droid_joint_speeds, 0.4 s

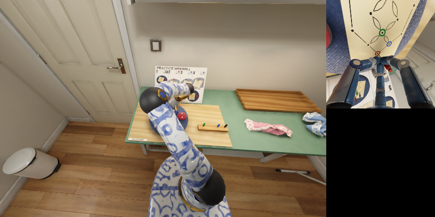R joints -47 54 -64 107 -93 -72 59, 562 121 898, 21 44 -87, 36 80 49, 1, tips 0 -9 145, 7 4 144, -8 4 144. Torso joints 520. Base. Head 0 50. Camera 17 151 1539, 64 0 -77, 0 -100 0

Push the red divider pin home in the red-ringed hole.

[0.00, 0.00, 0.00, 0.00, 0.00, 0.00, -0.01, 1.00, 0.000, 0.000, 0.000, 0.004, 0.001, 0.003, -0.002, 0.001, 0.002, 0.000, 0.000, 0.000, 0.000, 0.00, 0.00]
